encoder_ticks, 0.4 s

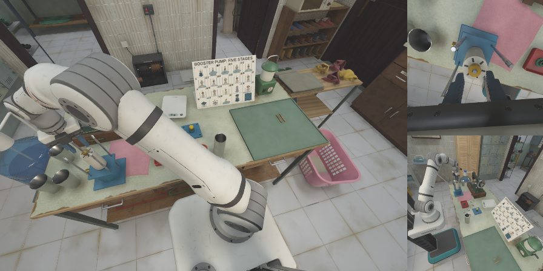R joints -52 40 78 0 62 32, 452 494 269, 0 0 -100, 34 -94 0, 37. Torso joints 580. Base. Camera -7 129 801, 56 -17 -81, -30 -96 0
1461,2503,2935,2048,2755,2407,37,580,0,0,2048

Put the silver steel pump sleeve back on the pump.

1471,2457,2944,2049,2789,2335,75,580,0,0,2048
